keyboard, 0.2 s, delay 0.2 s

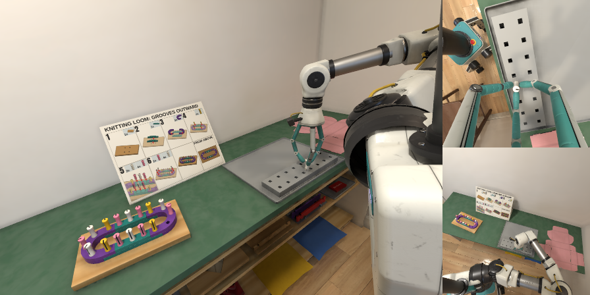R 271 403 645, 0 100 0, 16 0 99, 17, tips 0 -14 200, 13 8 199, -13 7 199. Base. Camera 1271, -5 44 90, 99 11 0

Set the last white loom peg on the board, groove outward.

> f1 x7 thumb 0 -3 1 index 1 1 1 middle -1 1 1
